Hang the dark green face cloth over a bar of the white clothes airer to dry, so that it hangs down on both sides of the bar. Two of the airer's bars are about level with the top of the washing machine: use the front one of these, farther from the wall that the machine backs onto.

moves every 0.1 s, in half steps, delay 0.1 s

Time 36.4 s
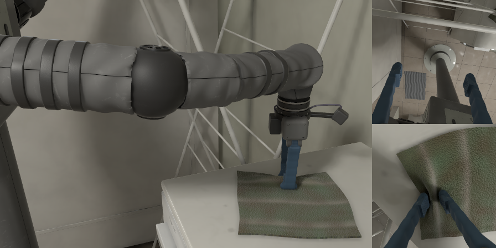C524 R551616426501600500490500400015e487537374 L458517496500600500524500403124e429486567

R500506500499500502493
R500506500500500500494
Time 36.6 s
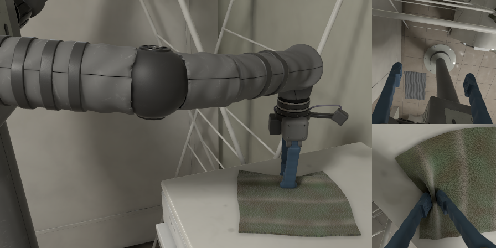C524 R551616426500600500490500401006e487537375 L458517496500600500524500403124e429486567

R500506500500500500500
R498506499
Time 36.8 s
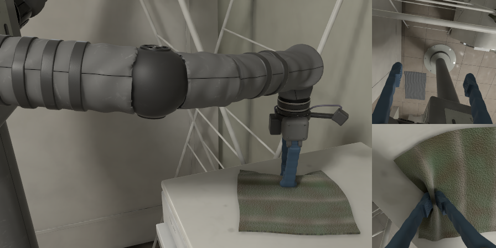C524 R551616426500600500490500400005e487537375 L458517496500600500524500403124e429486567

hold
hold
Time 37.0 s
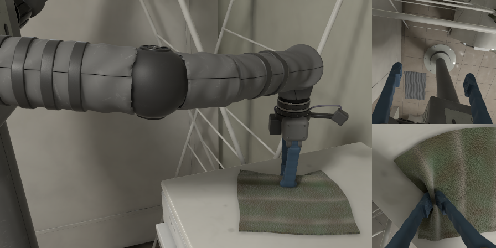C524 R551616426500600500490500400005e487537375 L458517496500600500524500403124e429486567

R500496500500500500490
R496476499500504500500
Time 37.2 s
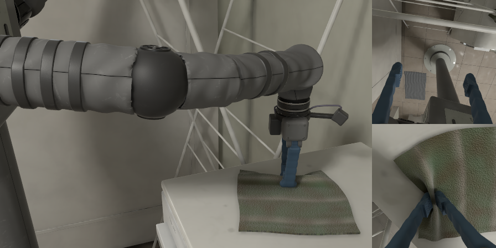C524 R551616426500600500490500400004e487537375 L458517496500600500524500403124e429486567

R488448498500508500500
R483416496500516500500
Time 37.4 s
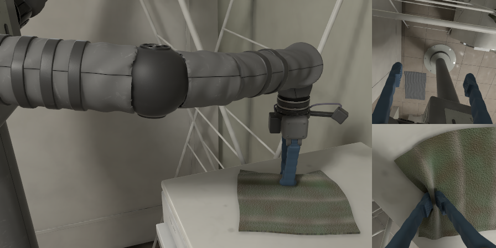C524 R550613426501600500488500401004e487535373 L458517496500600500524500403124e429486567

R475392495503520500500
R467378496503524500500
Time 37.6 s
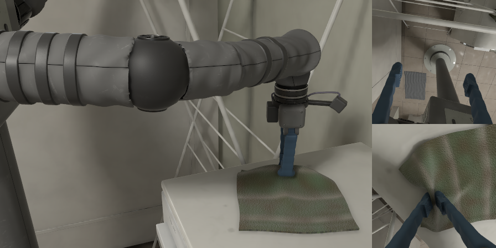C524 R549604426501600500483500401004e487530369 L458517496500600499524499403124e429486567

R458372497504526498500
R448372501505530497500
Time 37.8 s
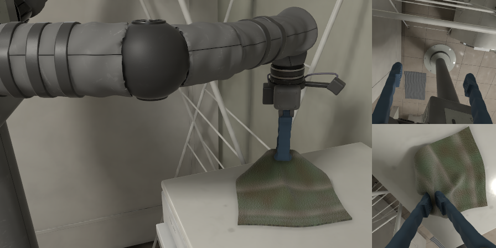C524 R546593426502600501476502403004e487524364 L458517496500600499524499403124e429486567

R438378504508534496500e488448439
R424390508512538494500
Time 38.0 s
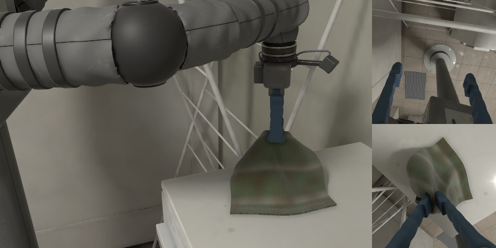C524 R542585426504600502469503405004e486521362 L458517496500600499524499403124e429486567

R412406511515540491500
R403430514517542488500
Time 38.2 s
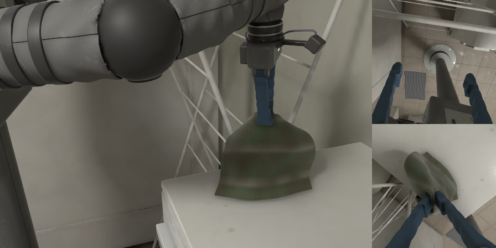C524 R536576427507600505459508409004e485517356 L458517496500600499524499403124e429486567

R395454518520542488500
R393476524523542488500
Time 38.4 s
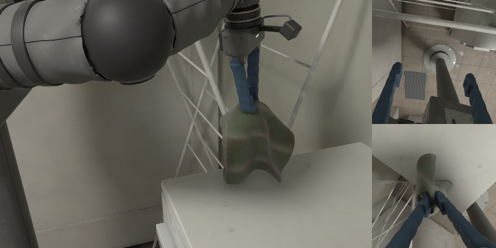C524 R525569428514599510446516417004e482516346 L458517496500600499524499403124e429486567

R391490533524540486500e487540456
R391500546527538486500
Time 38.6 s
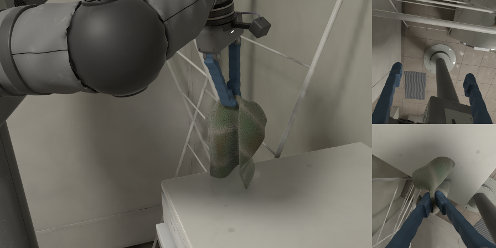C524 R518568430518597514439522424004e481517344 L458517496500600499524499403124e429486567

R394506561527536486500
R400514579527534483500
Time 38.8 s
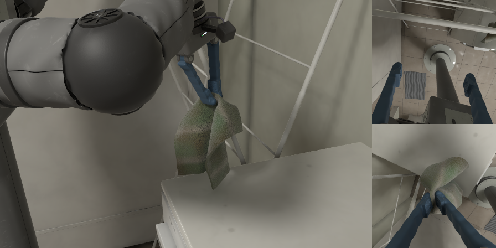C524 R507568435526594520431533435004e481523341 L458517496500600499524499403124e429486567

R409518596527530483500
R422526609525526482500
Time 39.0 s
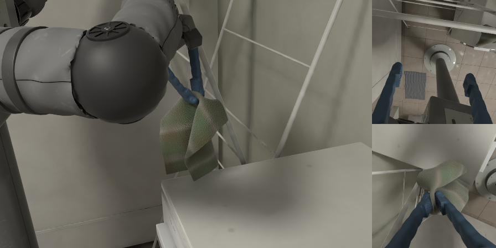C524 R500569441531592523428539442004e481524343 L458517496500600500524500403124e429486567

R436530618522522482500e528506608
R452540623521518481500e526482621
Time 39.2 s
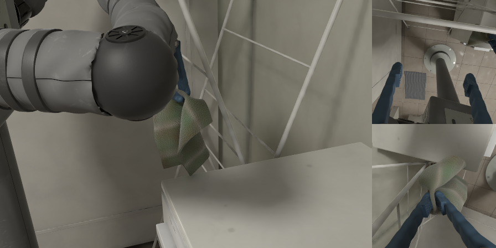C524 R493572453540588527426548453004e485527355 L458517496500600500524500403124e429486567

R469548624520518478500e518462628
R487560621520516478500e511460630
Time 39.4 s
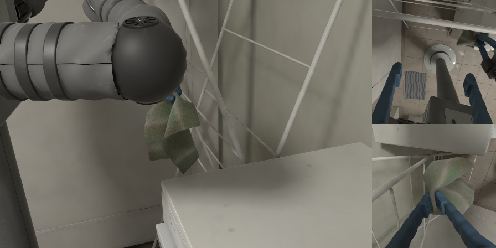C524 R490575461545585529427553458004e486526360 L458517496500600500524500403124e429486567

R502570615522518476500e500456634
R518578608523518475500e487428644
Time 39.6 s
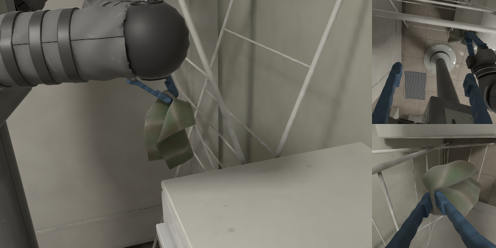C524 R489581474554578531429562467004e487520377 L458517496500600500524500403124e429486567

R529582598521516474500e466400663
R539582583520514475500e444390674
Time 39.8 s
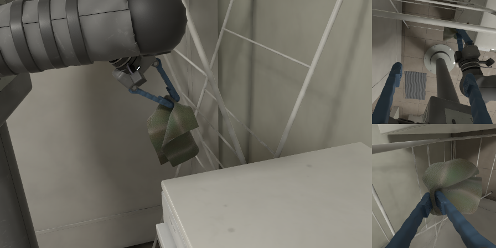C524 R490587481560573533432568473004e487518384 L458517496500600500524500403124e429486567

R544578569519514477500e427410673
R544568554517512483500e425442653
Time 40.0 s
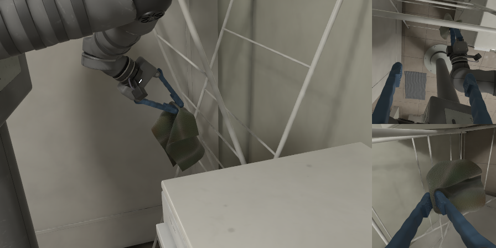C524 R493594488566566534436574480004e483508399 L458517496500600500524500403124e429486567

R540554543514510486500e432470625
R528532525508506491500e454488579
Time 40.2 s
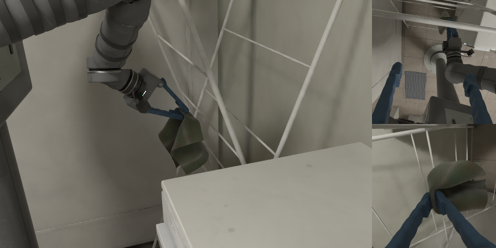C524 R497600493571561535440579486004e476502413 L458517496500600500524500403124e429486567

Re477496538
hold
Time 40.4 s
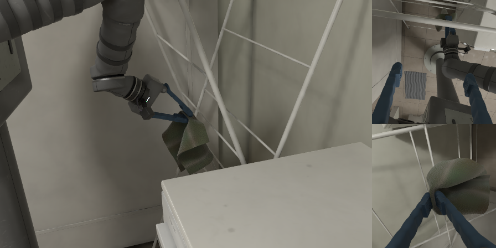C524 R499603495574558535442581489004e471501423 L458517496500600500524500403124e429486567

R503500500
hold
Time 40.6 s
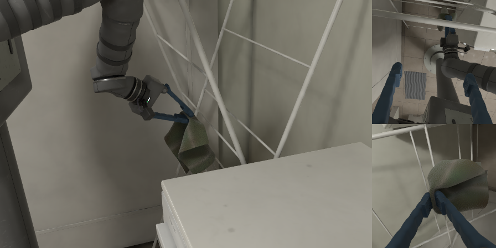C524 R499603495574558535442581489004e471500423 L458517496500600500524500403124e429486567

hold
hold
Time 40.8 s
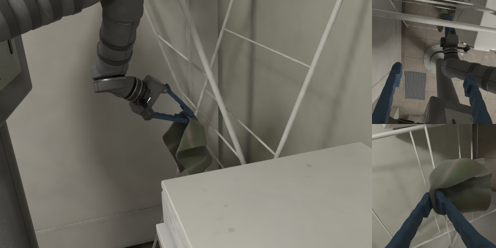C524 R499603495574558535442581489004e471500423 L458517496500600500524500403124e429486567

hold
hold
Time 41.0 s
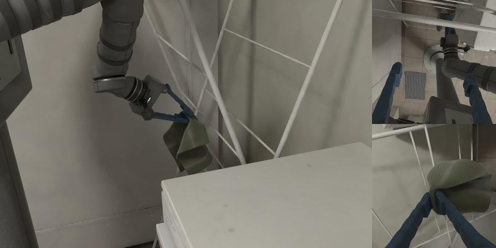C524 R499603495574558535442581489004e471501423 L458517496500600500524500403124e429486567

hold
hold
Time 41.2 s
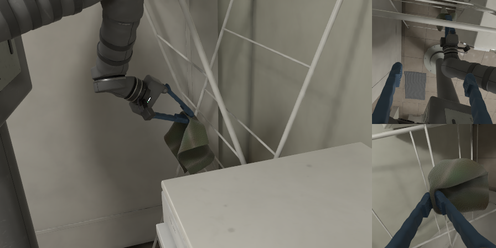C524 R499603495574558535442581489004e471501423 L458517496500600500524500403124e429486567

hold
hold
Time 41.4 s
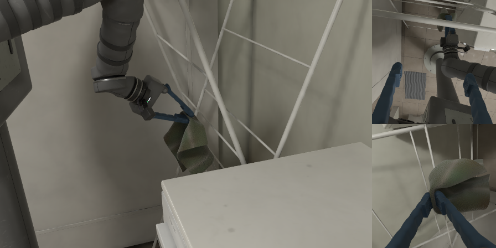C524 R499603495574558535442581489004e471501423 L458517496500600500524500403124e429486567

hold
hold
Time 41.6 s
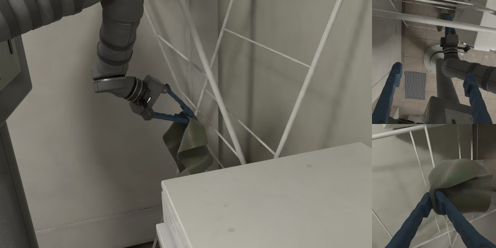C524 R499603495574558535442581489004e471501423 L458517496500600500524500403124e429486567

hold
hold
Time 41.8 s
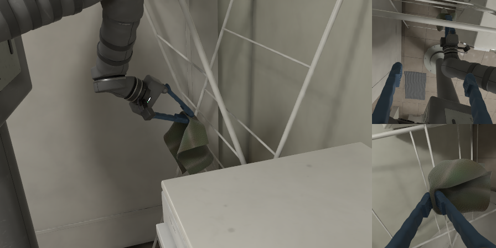C524 R499603495574558535442581489004e471501423 L458517496500600500524500403124e429486567

hold
hold
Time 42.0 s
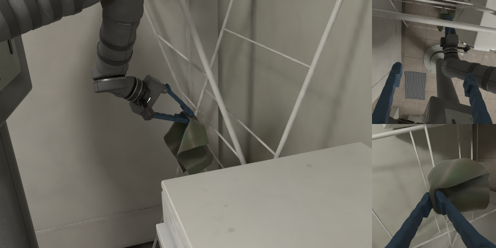C524 R499603495574558535442581489004e471501423 L458517496500600500524500403124e429486567

hold
hold
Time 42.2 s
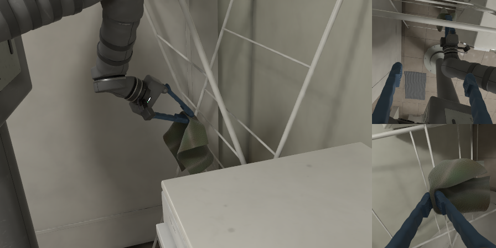C524 R499603495574558535442581489004e471501423 L458517496500600500524500403124e429486567

hold
hold
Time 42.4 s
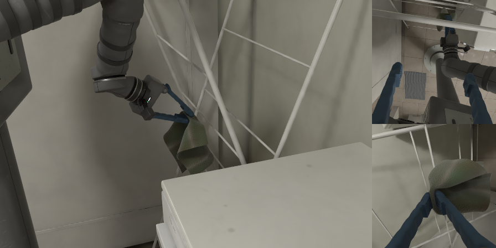C524 R499603495574558535442581489004e471501423 L458517496500600500524500403124e429486567

hold
hold
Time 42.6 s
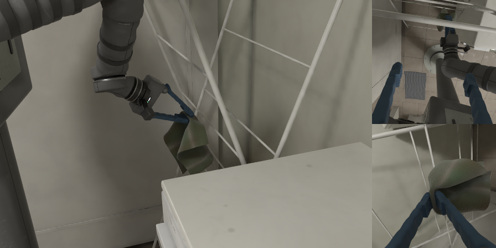C524 R499603495574558535442581489004e471501423 L458517496500600500524500403124e429486567

hold
hold
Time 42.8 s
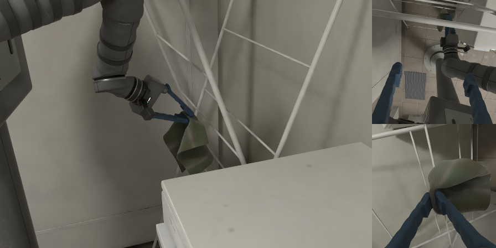C524 R499603495574558535442581489004e471501423 L458517496500600500524500403124e429486567

hold
hold
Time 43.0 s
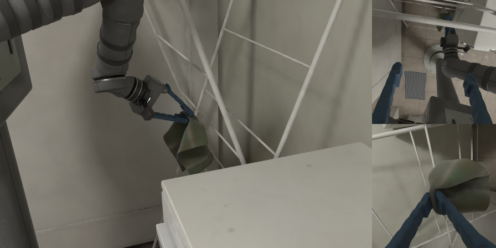C524 R499603495574558535442581489004e471501423 L458517496500600500524500403124e429486567

hold
hold
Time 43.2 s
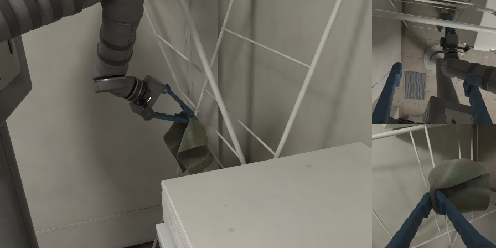C524 R499603495574558535442581489004e471501423 L458517496500600500524500403124e429486567

hold
hold
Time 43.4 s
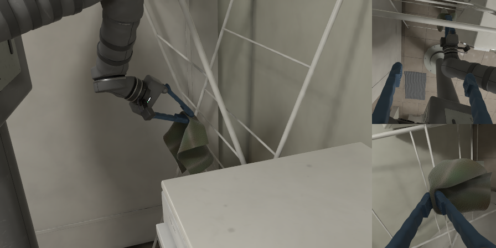C524 R499603495574558535442581489004e471501423 L458517496500600500524500403124e429486567

hold
hold
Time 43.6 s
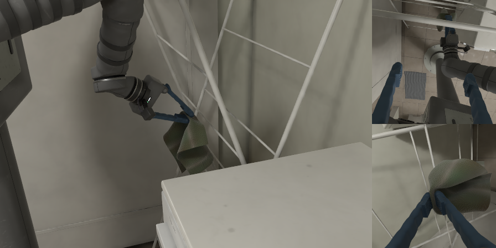C524 R499603495574558535442581489004e471501423 L458517496500600500524500403124e429486567

hold
hold
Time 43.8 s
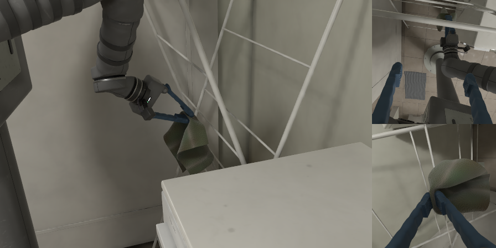C524 R499603495574558535442581489004e471501423 L458517496500600500524500403124e429486567

hold
hold
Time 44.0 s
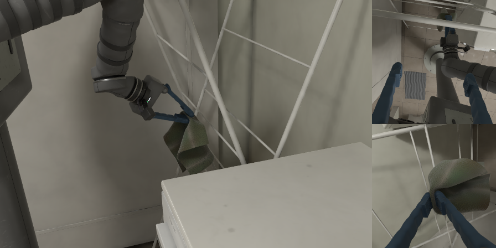C524 R499603495574558535442581489004e471501423 L458517496500600500524500403124e429486567

hold
hold
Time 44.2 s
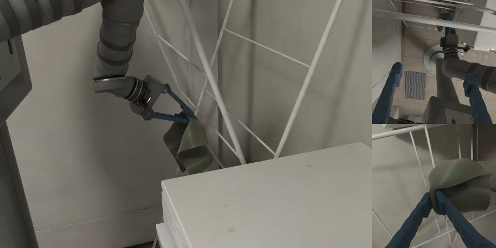C524 R499603495574558535442581489004e471501423 L458517496500600500524500403124e429486567

hold
hold
hold
